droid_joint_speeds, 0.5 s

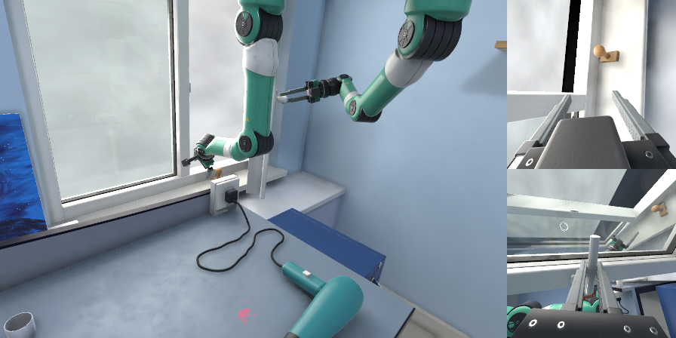R joints -21 42 69 -102 100 22, 326 173 437, -43 87 -26, 7 -25 -96, 17. L joints 63 -11 91 35 -42 -109, 250 480 119, 64 41 -65, -22 -72 -66, 80. Torso joints 277. Base. Camera -799 -34 587, 90 24 -37, 29 -95 8

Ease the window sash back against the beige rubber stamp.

[0.00, 0.00, 0.00, 0.00, 0.00, 0.00, 0.88, 0.52, 0.04, -0.18, 0.53, -0.17, -1.28, 0.01, 0.000, 0.000, 0.000, 0.000]
